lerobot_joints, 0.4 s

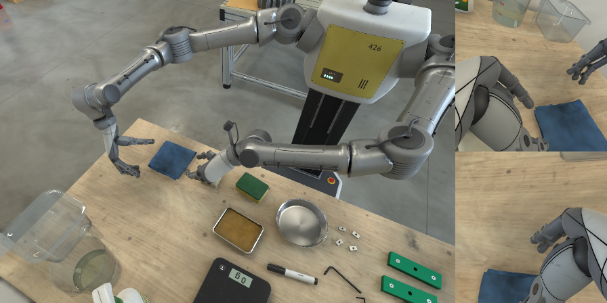R joints 49 70 -37 67 105 -84 32, 643 -500 84, -40 64 -65, 80 -10 -59, 99, tips 9 -8 134, 23 110 135, 6 103 136, -13 95 133. L joints 88 9 -84 69 -121 30 -66, 584 -344 74, -21 -77 -60, -97 10 20, 28, tips 14 -20 134, 16 -81 135, 7 -47 80, -11 -44 71. Torso joints 738. Camera 948 -49 759, -54 -26 -80, -44 90 1
{"right_j1.pos": 48.6, "right_j2.pos": 69.8, "right_j3.pos": -36.7, "right_j4.pos": 67.3, "right_j5.pos": 104.6, "right_j6.pos": -83.9, "right_j7.pos": 32.0, "right_grip.pos": 95, "right_thumb_x.pos": 9.0, "right_thumb_y.pos": -8.2, "right_thumb_z.pos": 133.5, "right_index_x.pos": 22.9, "right_index_y.pos": 110.2, "right_index_z.pos": 135.5, "right_middle_x.pos": 5.6, "right_middle_y.pos": 103.3, "right_middle_z.pos": 136.0, "right_ring_x.pos": -13.3, "right_ring_y.pos": 95.4, "right_ring_z.pos": 132.8, "left_j1.pos": 87.8, "left_j2.pos": 8.6, "left_j3.pos": -84.1, "left_j4.pos": 68.6, "left_j5.pos": -121.1, "left_j6.pos": 30.0, "left_j7.pos": -66.1, "left_grip.pos": 27, "left_thumb_x.pos": 13.5, "left_thumb_y.pos": -20.1, "left_thumb_z.pos": 134.4, "left_index_x.pos": 16.4, "left_index_y.pos": -81.3, "left_index_z.pos": 135.3, "left_middle_x.pos": 6.7, "left_middle_y.pos": -46.9, "left_middle_z.pos": 80.1, "left_ring_x.pos": -10.7, "left_ring_y.pos": -43.5, "left_ring_z.pos": 71.4, "t1.pos": 737.8}

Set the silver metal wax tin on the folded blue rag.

{"right_j1.pos": 48.0, "right_j2.pos": 70.5, "right_j3.pos": -36.6, "right_j4.pos": 70.1, "right_j5.pos": 104.0, "right_j6.pos": -82.6, "right_j7.pos": 33.1, "right_grip.pos": 100, "right_thumb_x.pos": 8.6, "right_thumb_y.pos": -9.7, "right_thumb_z.pos": 133.8, "right_index_x.pos": 25.0, "right_index_y.pos": 112.5, "right_index_z.pos": 134.5, "right_middle_x.pos": 6.6, "right_middle_y.pos": 112.3, "right_middle_z.pos": 135.0, "right_ring_x.pos": -11.3, "right_ring_y.pos": 113.4, "right_ring_z.pos": 131.8, "left_j1.pos": 87.9, "left_j2.pos": 9.5, "left_j3.pos": -83.9, "left_j4.pos": 70.0, "left_j5.pos": -121.4, "left_j6.pos": 30.4, "left_j7.pos": -65.6, "left_grip.pos": 27, "left_thumb_x.pos": 13.4, "left_thumb_y.pos": -19.4, "left_thumb_z.pos": 134.6, "left_index_x.pos": 15.7, "left_index_y.pos": -81.4, "left_index_z.pos": 135.5, "left_middle_x.pos": 6.8, "left_middle_y.pos": -47.3, "left_middle_z.pos": 79.9, "left_ring_x.pos": -10.7, "left_ring_y.pos": -43.5, "left_ring_z.pos": 71.5, "t1.pos": 737.9}
